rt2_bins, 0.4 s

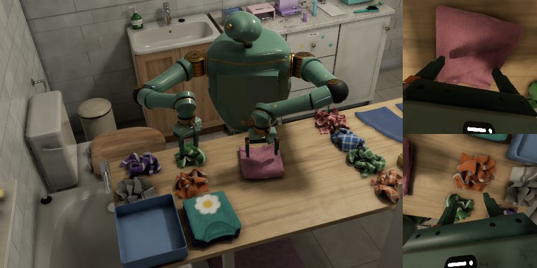R 527 -209 165, 8 0 -100, 76 -65 6, 60. L 420 80 62, 0 0 -100, 19 -98 0, 110. Base. Camera 1785 117 1243, -77 -17 -62, -16 99 -7

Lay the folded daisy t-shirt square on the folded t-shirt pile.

0 129 159 125 127 136 156 135 133 141 140 119 125 82 147 128 128 128
